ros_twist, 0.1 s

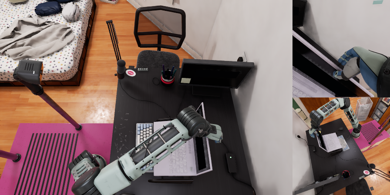R 908 24 384, 3 0 -100, 100 0 3, 29, tips 13 18 104, 17 60 105, 3 60 105, -10 61 102, -23 62 92. Camera 666 -220 1196, -4 46 -88, 100 2 -4

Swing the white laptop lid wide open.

twist: {linear: {x: 0.040, y: 0.011, z: -0.013}, angular: {x: 0.07, y: 0.15, z: -0.01}}
gripper: {position: 0.025}
thumb: {thumb_x: 0.000, thumb_y: 0.000, thumb_z: 0.000}
index: {index_x: 0.000, index_y: 0.000, index_z: 0.000}
middle: {middle_x: 0.000, middle_y: 0.000, middle_z: 0.000}
ring: {ring_x: 0.000, ring_y: 0.000, ring_z: 0.000}
little: {little_x: 0.000, little_y: 0.000, little_z: 0.000}
